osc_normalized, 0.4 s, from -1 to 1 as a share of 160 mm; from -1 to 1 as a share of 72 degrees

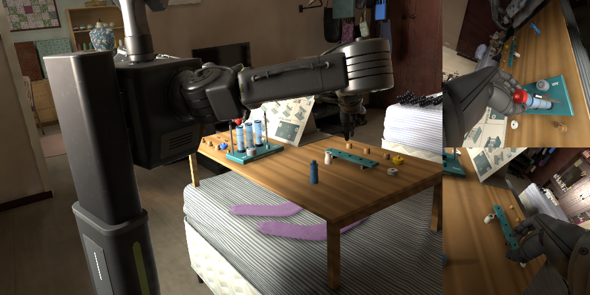R 540 -275 353, 0 0 -100, 94 34 0, 28, tips 12 19 105, 20 60 105, 5 60 106, -8 34 55, -18 33 50. L 495 130 367, 16 6 -98, -37 93 0, 26, tips 12 -18 104, 20 -57 105, 5 -57 106, -9 -35 47, -18 -35 43. Base. Camera -429 -802 698, 63 71 -31, 72 -68 -10

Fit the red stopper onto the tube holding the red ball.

[0.000, 0.000, 0.000, 0.000, 0.000, 0.000, 0.31, 0.000, 0.000, 0.000, 0.000, 0.000, 0.000, 0.000, 0.000, 0.000, 0.000, 0.000, 0.000, 0.000, 0.000, 0.000, 0.003, 0.011, -0.051, 0.011, -0.047, 0.000, 0.72, 0.000, 0.000, 0.000, 0.000, 0.000, 0.000, 0.000, 0.000, 0.000, 0.000, 0.000, 0.000, 0.000, 0.000, 0.000, 0.000, 0.000, 0.000]
